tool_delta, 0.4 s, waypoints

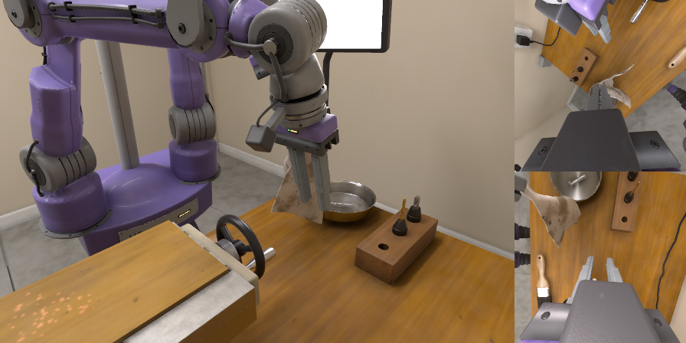R 72 250 419, 16 97 16, 70 0 -72, 24. L 70 169 532, 35 93 -14, -92 37 14, 2. Camera 420, -3 43 90, 100 6 0

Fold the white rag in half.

R478463489488519515500 L500500500500500500501
